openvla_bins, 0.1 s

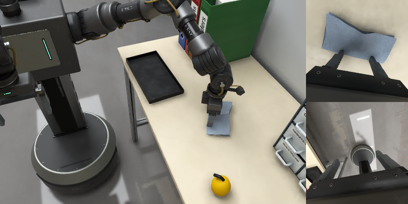R -344 34 663, 0 66 75, -94 25 -22, 110. L 224 52 965, 0 67 75, -18 73 -65, 77. Camera 769, 0 -66 -75

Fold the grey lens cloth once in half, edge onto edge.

128 128 128 128 128 128 255 128 128 128 128 129 127 255
